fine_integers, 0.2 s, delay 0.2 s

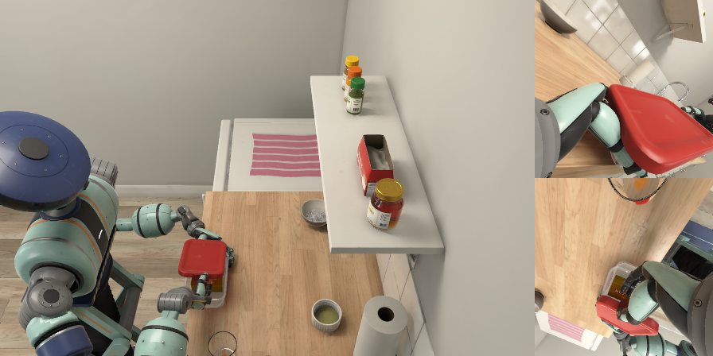R 392 0 119, 24 96 -16, -3 -16 -99, 31, tips 12 29 122, 21 74 125, 4 75 125, -13 75 122. L 381 137 34, 0 -99 -15, -100 0 -1, 96, tips 19 24 117, 23 -112 121, 4 -112 121, -14 -110 120. Camera 578 -843 1308, 0 74 -68, 100 0 0
39162,11,11882,-17271,2071,-1891,3080,1246,2875,12240,2115,7450,12544,382,7461,12510,-1266,7472,12175,38147,13692,3350,13185,-13284,11446,9600,1867,2364,11731,2252,-11226,12123,386,-11250,12110,-1359,-10988,12033

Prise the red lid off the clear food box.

38839,883,11598,-17359,2009,-1807,4077,590,1316,12496,2121,7415,12585,386,7436,12556,-1267,7453,12172,38104,12764,3529,13432,-13387,11240,9600,1729,2360,11664,2144,-11244,12083,387,-11233,12157,-1369,-10994,11995
